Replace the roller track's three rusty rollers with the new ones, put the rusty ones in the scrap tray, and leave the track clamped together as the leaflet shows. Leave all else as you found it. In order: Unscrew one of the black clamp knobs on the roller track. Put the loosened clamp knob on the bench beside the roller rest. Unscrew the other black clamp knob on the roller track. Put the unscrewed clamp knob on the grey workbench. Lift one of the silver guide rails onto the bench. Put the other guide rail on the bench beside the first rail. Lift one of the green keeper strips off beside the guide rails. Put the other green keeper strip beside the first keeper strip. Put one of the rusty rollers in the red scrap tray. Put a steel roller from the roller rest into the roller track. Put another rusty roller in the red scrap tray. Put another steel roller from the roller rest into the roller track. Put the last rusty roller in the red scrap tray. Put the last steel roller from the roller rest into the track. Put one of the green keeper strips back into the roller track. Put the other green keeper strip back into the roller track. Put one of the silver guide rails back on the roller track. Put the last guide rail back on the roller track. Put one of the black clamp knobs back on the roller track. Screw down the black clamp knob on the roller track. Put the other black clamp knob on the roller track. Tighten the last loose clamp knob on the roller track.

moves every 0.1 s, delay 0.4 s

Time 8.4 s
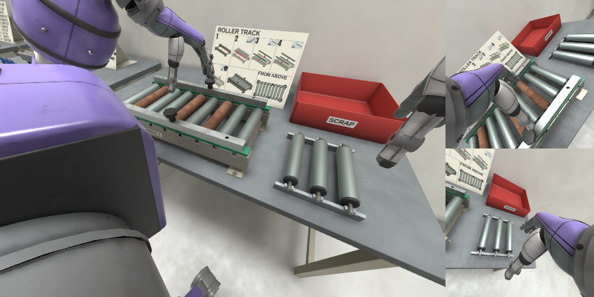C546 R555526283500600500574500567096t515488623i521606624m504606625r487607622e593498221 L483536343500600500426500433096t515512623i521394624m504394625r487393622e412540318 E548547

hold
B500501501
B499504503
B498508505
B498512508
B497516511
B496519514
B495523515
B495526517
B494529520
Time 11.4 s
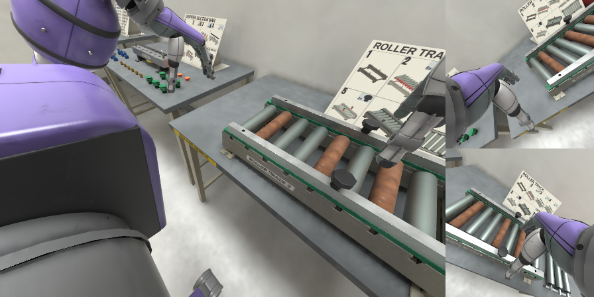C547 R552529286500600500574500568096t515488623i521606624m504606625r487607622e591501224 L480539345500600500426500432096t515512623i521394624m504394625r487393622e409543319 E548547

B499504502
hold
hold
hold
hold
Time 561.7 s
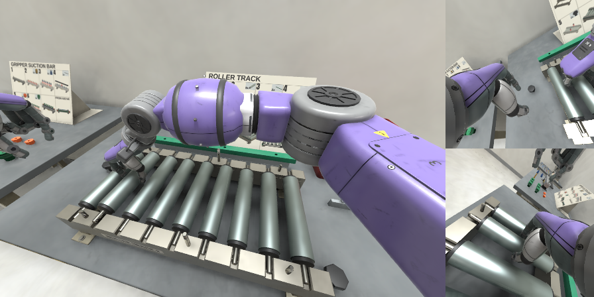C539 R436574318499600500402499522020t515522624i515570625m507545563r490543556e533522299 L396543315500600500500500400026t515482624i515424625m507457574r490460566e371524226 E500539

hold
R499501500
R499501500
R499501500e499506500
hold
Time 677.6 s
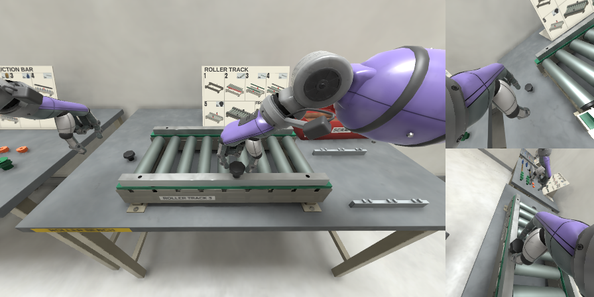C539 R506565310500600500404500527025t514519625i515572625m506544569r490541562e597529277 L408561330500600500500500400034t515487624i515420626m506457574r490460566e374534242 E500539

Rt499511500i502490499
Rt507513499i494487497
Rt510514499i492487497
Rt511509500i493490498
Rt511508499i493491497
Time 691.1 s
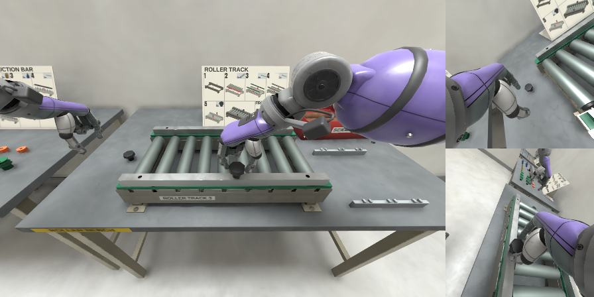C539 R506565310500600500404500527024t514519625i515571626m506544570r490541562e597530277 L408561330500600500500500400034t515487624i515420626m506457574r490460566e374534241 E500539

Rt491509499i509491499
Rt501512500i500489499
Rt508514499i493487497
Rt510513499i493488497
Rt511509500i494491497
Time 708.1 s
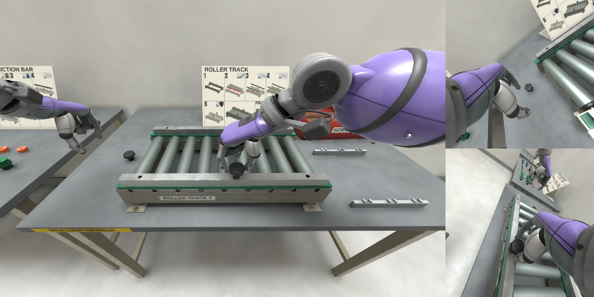C538 R509563312500600500403500526019t506522625i523568625m506544570r490541562e600527281 L411559331500600500501500400034t515487624i515420626m506457574r490460566e378531243 E500539

Rt500496500i501505500
Rt494498500i506502500
Rt486502500i513498500
Rt482507500i517493500
Rt486509500i514492500
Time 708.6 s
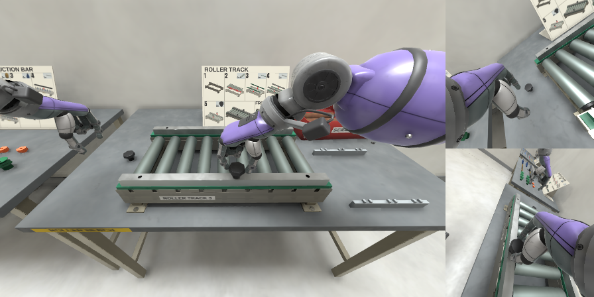C539 R506565310500600500404500527024t514519625i515571625m506544570r490541562e597530277 L408561330500600500500500400034t515487624i515420626m506457574r490460566e374534242 E500539

Rt495510499i505491499
Rt505512499i497489498
Rt509514499i492487497
Rt511509500
Rt511508500
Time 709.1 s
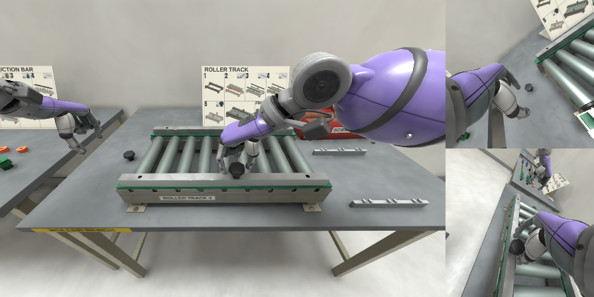C538 R509563312500600500403500526020t497522625i533568626m506544570r490541562e600527281 L411559331500600500501500400034t515487624i515420626m506457574r490460566e378531243 E500539

Rt512508499i493491497
Rt512508499i492491497
Rt513509498i491492496
Rt514510498i492491497
Rt514511497i492490496
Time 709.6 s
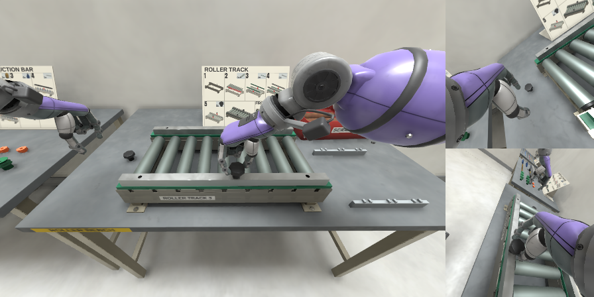C539 R506565310500600500404500527012t499527625i531563625m506544570r490541562e597530277 L408561330500600500500500400034t515487624i515420626m506457574r490460566e374534242 E500539

Rt513513497i494489497
Ri495488497
Rt504500500i496501500
R500500499t502497500i498504500
Rt501496500i499505500
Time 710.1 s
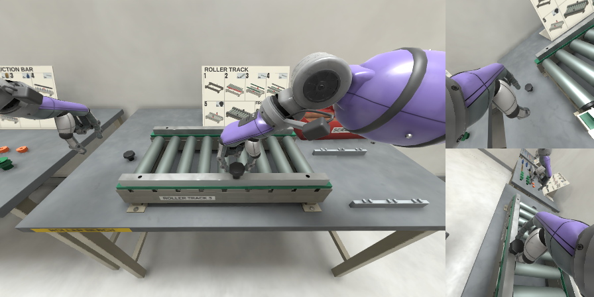C538 R509563312500600500403500526019t508522625i521568626m506544570r490541562e600527281 L411559331500600500501500400034t515487624i515420626m506457574r490460566e378531243 E500539

Rt497497500i504503500
Rt490500500i511500500
Rt483505500i516495500
Rt483508500i516492500
Rt491509500i509491500
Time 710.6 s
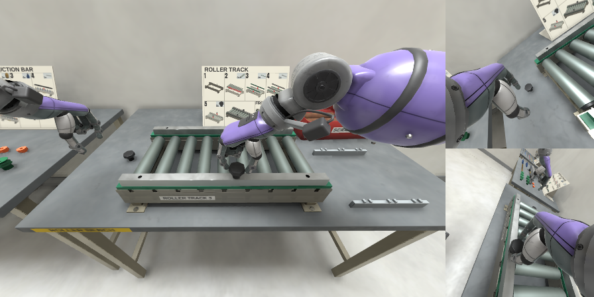C539 R506566310500600500404500527025t514519625i515573626m506544570r490541562e597530277 L408561330500600500500500400034t515487624i515420626m506457574r490460566e374534242 E500539

Rt501511500i500489499
Rt508514499i493487497
Rt510513499i493488497
Rt511509500i493491497
Rt512508500
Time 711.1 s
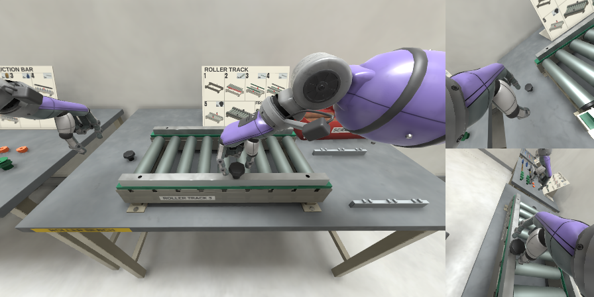C538 R509563312500600500403500526017t495523625i534567626m506544570r490541562e600527281 L411559331500600500501500400034t515487624i515420626m506457574r490460566e378531243 E500539

Rt513508499i493492497
Rt513509498i492491496
Rt514510497i491491496
Rt514511497i491490496
Rt513512497i492489497
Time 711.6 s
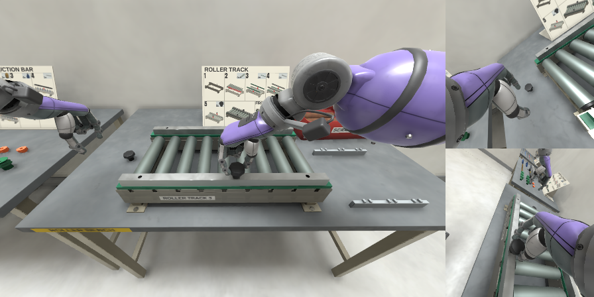C539 R506566310500600500404500527012t499527625i530564626m506544570r490541562e597530277 L408561330500600500500500400034t515487624i515420626m506457574r490460566e374534242 E500539

Rt511513497i494488497
Rt509514497
Rt502499500i498502500
Rt501496500i500505500
Rt498496500i502505500
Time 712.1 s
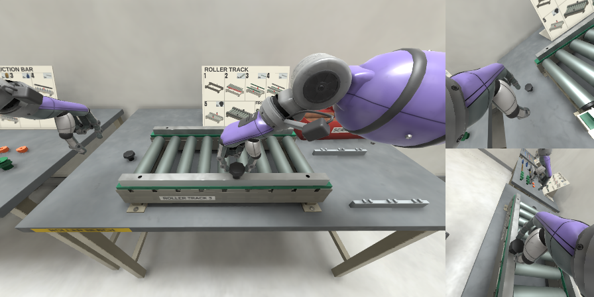C538 R509563312500600500403500526020t510521625i519569625m506544570r490541562e600527281 L411559331500600500501500400034t515487624i515420626m506457574r490460566e378531243 E500539

Rt492498500i508502500
Rt485503500i514497500
Rt483507500i517493500
Rt488509500i512491500
Rt497510500i504490499
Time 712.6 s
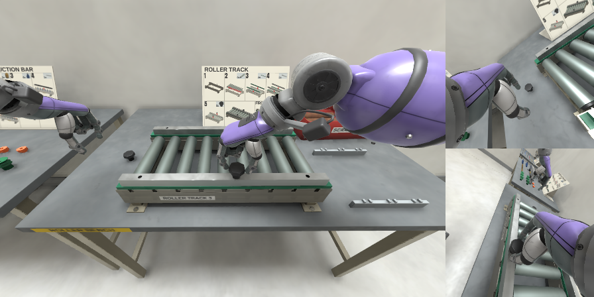C539 R506566310500600500404500527026t515518625i515573626m506544570r490541562e597530277 L408561330500600500500500400034t515487624i515420626m506457574r490460566e374534242 E500539

Rt505513499i495488498
Rt509514499i492487497
Rt511509500i493490498
Ri494491497
Rt512508499i493491497
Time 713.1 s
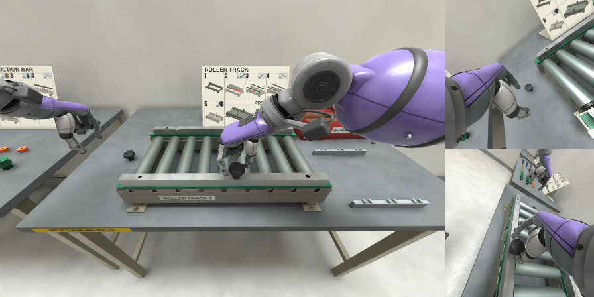C538 R509563312500600500403500526015t496525625i534565626m506544570r490541562e600527281 L411559331500600500501500400034t515487624i515420626m506457574r490460566e378531243 E500539

Rt513509498i493492496
Rt514509497i492491496
Rt514510497i492491496
Rt514512498i492490497
Rt512513497i493489497
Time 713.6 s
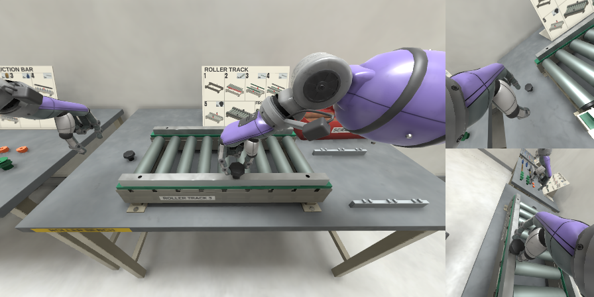C538 R509563312500600500403500526013t500526625i530564626m506544570r490541562e600527281 L411559331500600500501500400034t515487624i515420626m506457574r490460566e378531243 E500539

Rt510514497i495488497
Rt504500500i496501500
Rt501497500i498504500
Rt500496500i500505500
R500500500t495498500i505503500
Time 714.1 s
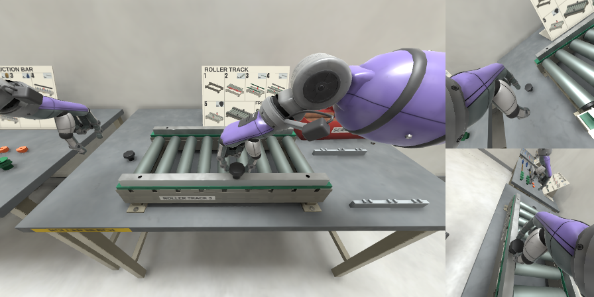C538 R509563312500600500403500526021t511521625i519569625m506544570r490541562e600527281 L411559331500600500501500400034t515487624i515420626m506457574r490460566e378531243 E500539

Rt488501500i512499500
Rt483506500i517494500
Rt484508500i515492500
Rt493509499i507491499
Rt503512499i498489498
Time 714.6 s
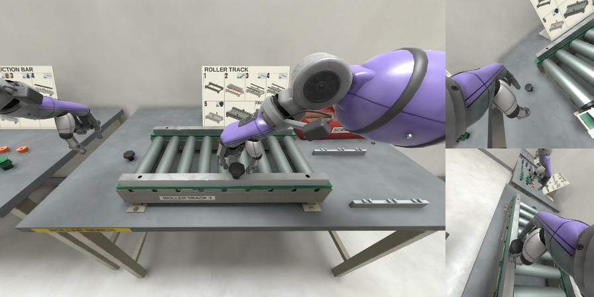C539 R506566310500600500404500527027t514517625i516574626m506544570r490541562e597530277 L408561330500600500500500400034t515487624i515420626m506457574r490460566e374534242 E500539

Rt509514499i493487497
Rt511509500i493490498
Rt511508500
Rt512508500i494491497
Rt512508499i493491497
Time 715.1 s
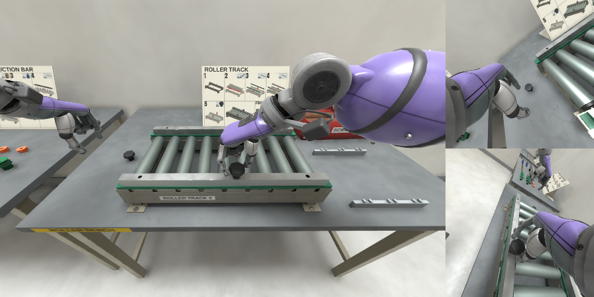C538 R509563312500600500403500526012t496527624i533563625m506544570r490541562e600527281 L411559331500600500501500400034t515487624i515420626m506457574r490460566e378531243 E500539

Rt513509498i491491496
Rt514509498i491491497
Rt514511498i491490497
Rt513512497i493489496
Rt512514497i495488497
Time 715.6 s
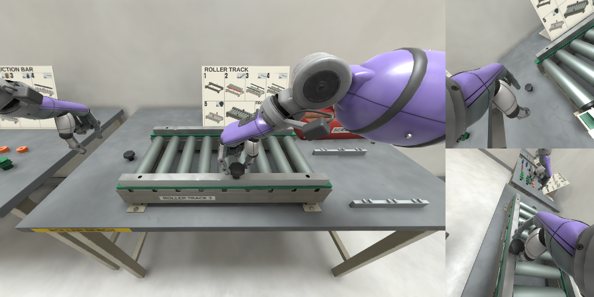C538 R509563312500600500403500526014t500526625i530564626m506544570r490541562e600527281 L411559331500600500501500400034t515487624i515420626m506457574r490460566e378531243 E500539

Rt506500500i496501500
Rt503498500i498503500
Rt501496500i499505500
Rt498497499i502503499
Rt491500500i509501500
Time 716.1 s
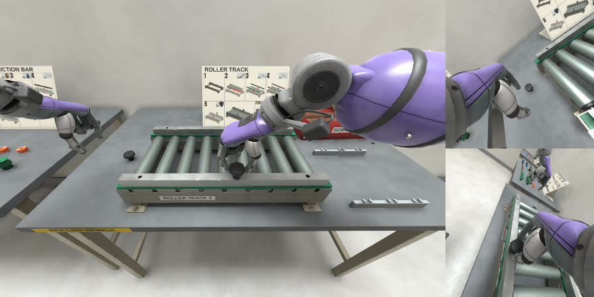C538 R509563312500600500403500526021t512521625i517569625m506544570r490541562e600527281 L411559331500600500501500400034t515487624i515420626m506457574r490460566e378531243 E500539

Rt485504500i516496500
Rt483508500i517493500
Rt489509500i511491500
Rt498511500i501490499
Rt507513500i494487498
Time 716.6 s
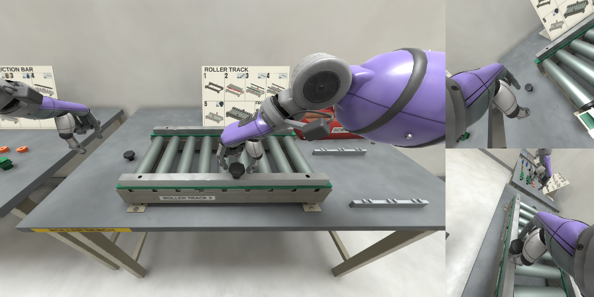C538 R509563312500600500403500526027t512517624i518574625m506544570r490541562e600527281 L411559331500600500501500400034t515487624i515420626m506457574r490460566e378531243 E500539

Rt510514499i492487497
Rt511509500i494490498
Rt512508500i494491497
Rt512508499i493491496
Rt512508498i492491496
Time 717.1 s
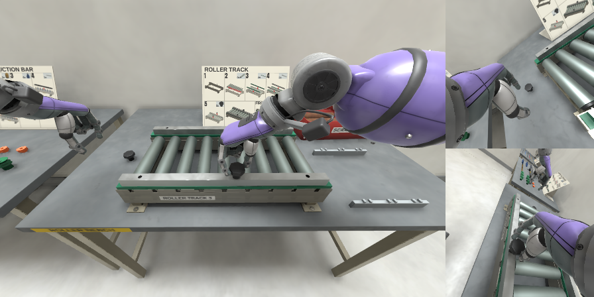C538 R509563312500600500403500526011t497528625i532563625m506544570r490541562e600527281 L411559331500600500501500400034t515487624i515420626m506457574r490460566e378531243 E500539

Rt513509498i492491496
Rt513510498i492491497
Rt513511498i493490497
Rt512512497i494489497
hold
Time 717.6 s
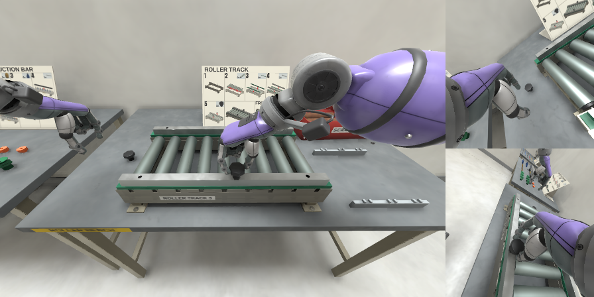C538 R509563312500600500403500526015t501525625i528565625m506544570r490541562e600527281 L411559331500600500501500400034t515487624i515420626m506457574r490460566e378531243 E500539

Rt503499500i498502500
Rt500496500i500505500
Ri502505500
Rt494499500i506502500
Rt488503500i511498500
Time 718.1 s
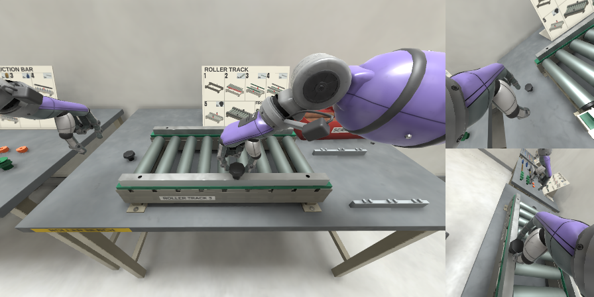C538 R509563312500600500403500526021t511521625i518569626m506544570r490541562e600527281 L411559331500600500501500400034t515487624i515420626m506457574r490460566e378531243 E500539

Rt485506500i514494500
Rt489508500i511492500
Rt496509500i504491499
Rt505512499i497488498
Rt510514499i493487497
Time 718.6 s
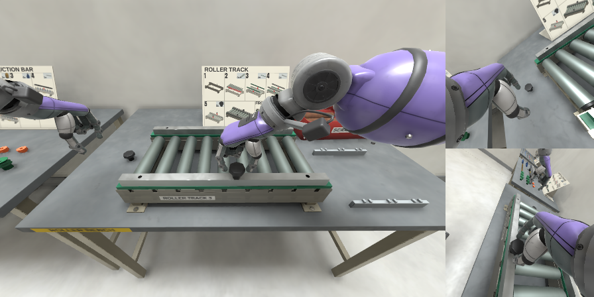C538 R509563312500600500403500526026t506518625i524573626m506544570r490541562e600527281 L411559331500600500501500400034t515487624i515420626m506457574r490460566e378531243 E500539

Rt511509500
hold
Rt510508500i494491497
hold
Rt510509499i494491497
